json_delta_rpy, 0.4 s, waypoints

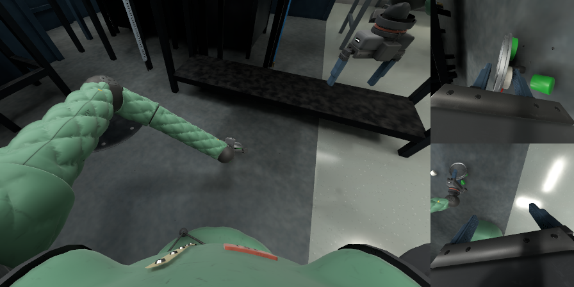R 567 -399 556, 0 0 -100, 0 -100 0, 110. L 705 -93 67, 72 -23 -65, -62 20 -76, 46. Base. Head 0 52. Camera 128 -2 828, 61 0 -79, 0 -100 0

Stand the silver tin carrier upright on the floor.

{"right": {"position": {"x": 0.0, "y": 0.0, "z": 0.1}}, "left": {"position": {"x": 0.0, "y": 0.0, "z": -0.1}, "rotation": {"roll": -0.4, "pitch": -0.3, "yaw": 0.0}, "grip": 0.00}, "base": {"forward": -0.1, "left": 0.0, "turn_left": 0.0}, "head": {"pan": -0.1, "tilt": 0.1}}
